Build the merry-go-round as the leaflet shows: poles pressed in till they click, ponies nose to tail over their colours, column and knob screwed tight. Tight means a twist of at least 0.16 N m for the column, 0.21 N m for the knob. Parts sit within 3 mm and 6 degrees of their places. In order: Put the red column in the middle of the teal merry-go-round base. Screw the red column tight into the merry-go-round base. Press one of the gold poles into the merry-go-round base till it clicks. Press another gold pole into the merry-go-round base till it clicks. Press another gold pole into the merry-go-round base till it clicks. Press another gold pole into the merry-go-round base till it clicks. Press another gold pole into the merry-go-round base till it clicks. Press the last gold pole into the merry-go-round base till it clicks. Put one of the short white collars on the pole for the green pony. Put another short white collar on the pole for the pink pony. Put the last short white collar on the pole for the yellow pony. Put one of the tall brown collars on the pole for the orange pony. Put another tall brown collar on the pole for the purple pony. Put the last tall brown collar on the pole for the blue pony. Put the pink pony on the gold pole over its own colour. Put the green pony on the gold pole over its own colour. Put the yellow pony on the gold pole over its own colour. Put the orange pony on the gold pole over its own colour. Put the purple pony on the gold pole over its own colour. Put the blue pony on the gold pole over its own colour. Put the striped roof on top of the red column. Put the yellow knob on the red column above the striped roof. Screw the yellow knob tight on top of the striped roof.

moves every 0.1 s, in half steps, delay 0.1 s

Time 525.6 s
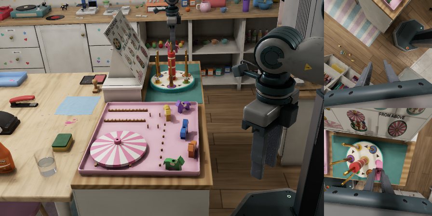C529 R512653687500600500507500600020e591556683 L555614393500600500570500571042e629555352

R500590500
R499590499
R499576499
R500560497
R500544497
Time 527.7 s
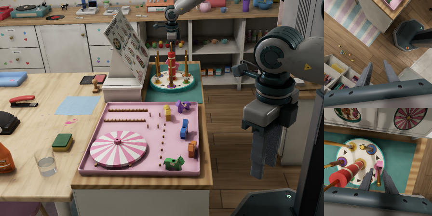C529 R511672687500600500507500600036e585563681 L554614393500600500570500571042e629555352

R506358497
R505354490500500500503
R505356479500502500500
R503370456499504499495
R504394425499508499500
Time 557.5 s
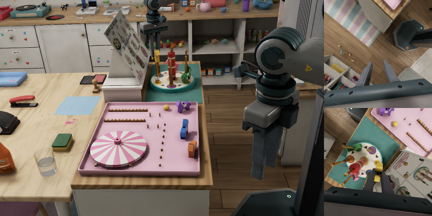C529 R488650655499600501410500456020e570565675 L555614392500600500570500571042e629555352

R503504500
R504496502
R506494503
R508494503
R508494503
hold
R503500500
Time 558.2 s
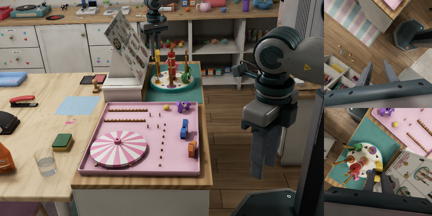C529 R489649656499600500410499456020e571564675 L554614393500600500570500571042e629555352

R501506499
R501510499
R503512500
hold
hold
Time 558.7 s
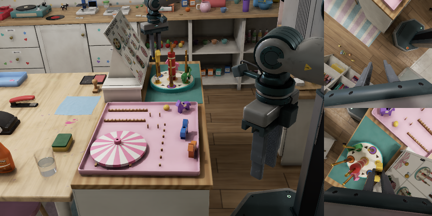C529 R489650656499600500410499456020e571565675 L554614392500600500570500571042e629555352

hold
hold
R501518499
R500540500
R501564501
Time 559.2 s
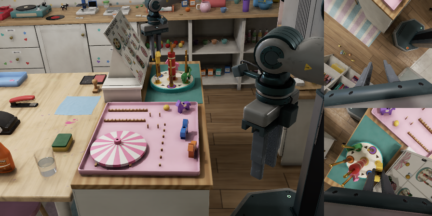C529 R489652656499600500410499456020e571565675 L555614393500600500570500571042e629555352

R503578500
R504586502
R501586501e479530484
R501576501
R500562500
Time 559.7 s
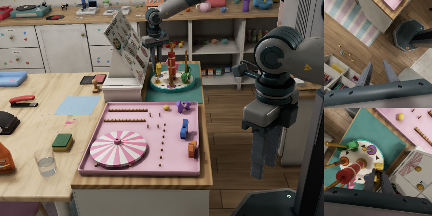C529 R489669656500600500410500456020e568571673 L554614393500600500570500571042e629555352

R500546500
R501534499
R501520499
hold
R501502501
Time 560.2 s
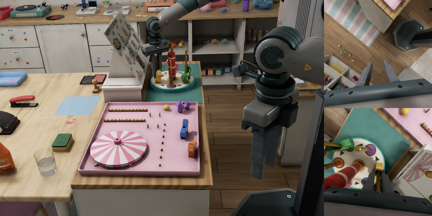C529 R489678656499600500410499456020e566574671 L554614393500600500570500571042e629555352

hold
hold
hold
R503498500500500500516
hold
hold
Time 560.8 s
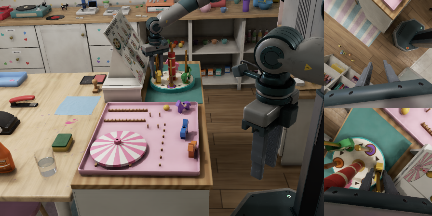C529 R489678656499600500410499456036e565575671 L555614392500600500570500571042e629555352

hold
R501484499
R501460499
R501428499
R501398499
R501378499
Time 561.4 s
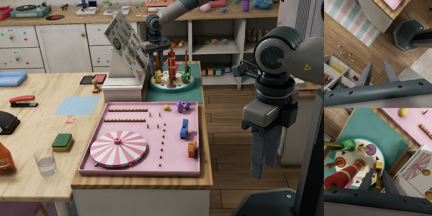C529 R489673656499600500410499456036e567573672 L554614393500600500570500571042e629555352

R504366502499502499500
R508378479499504499503
R515406442499510499500
R519442400499514499495
R525468372500518500500
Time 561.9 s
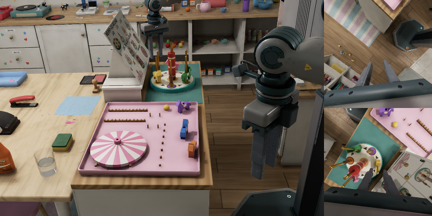C529 R490649653499600500409499458039e571564675 L555614393500600500570500571042e629555352

R531484355500518500500e468504483
R539494354499520499500
R544500357499520499500
R544508363499520499500
R542514364499520499500
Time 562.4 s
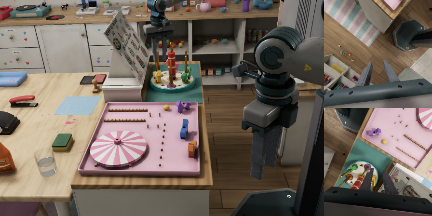C529 R495646629499600500405499469034e566565673 L554614392500600500570500571042e629555352

R538518365499520499500
R535518362499520499500
R537520361499520499500
R537522361500520500500
R536522360499520501500e427542428
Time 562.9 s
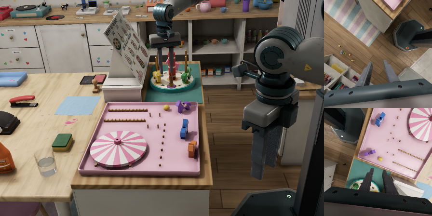C529 R503649598500600500401500484034e555572664 L554614392500600500570500571042e629555352

R534522361499520501500
R535520365499520501500
R538520368499520499500
R539522370500520500500
R540524367500520500500
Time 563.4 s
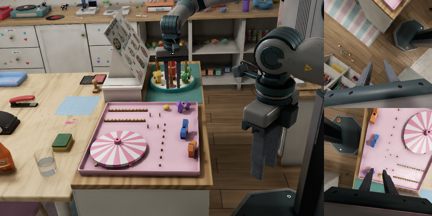C529 R510654570500600500400500498034e540582649 L554614392500600500570500571042e629555352

R540526361499518501500
R537526358497518500500
R531524358499520501500
R531526361500520500500
R533528362500520500500
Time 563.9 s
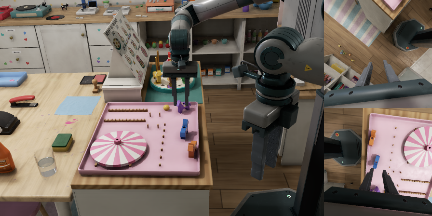C529 R516659545500600500401500510034e529593626 L555614392500600500570500571042e629555352

R535532365499520501500
R537538370499518501500
R532546393499516501500
R522552430
R511548465
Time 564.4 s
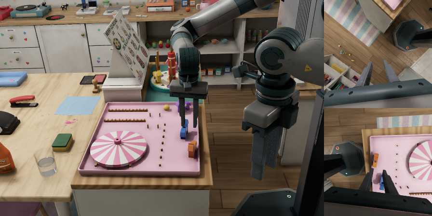C529 R522666517500600501403500524034e524604599 L555614392500600500570500571042e629555352

hold
R501514499
hold
hold
hold
